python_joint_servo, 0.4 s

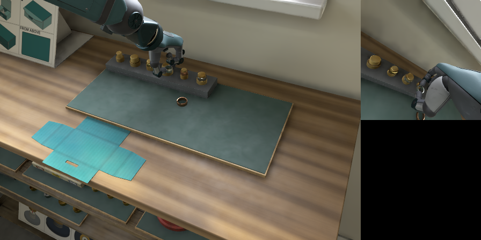R joints 7 33 99 11 0, 676 -59 69, 0 0 -100, 99 -11 0, 7, tips 18 31 106, 18 62 108, 6 45 65. Torso joints 480. Camera 170 -525 584, 53 46 -71, 62 -79 -5
arm.servo_j([0.120, 0.579, 1.729, 0.185, -0.007])
arm.gripper.move(0.007)
arm.move_thumb(0.018, 0.031, 0.106)
arm.move_index(0.018, 0.062, 0.108)
arm.move_middle(0.006, 0.045, 0.065)
torso.move(0.480)

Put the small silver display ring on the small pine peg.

arm.servo_j([-0.053, 0.581, 1.723, 0.190, -0.003])
arm.gripper.move(0.003)
arm.move_thumb(0.017, 0.032, 0.105)
arm.move_index(0.019, 0.057, 0.106)
arm.move_middle(0.006, 0.045, 0.066)
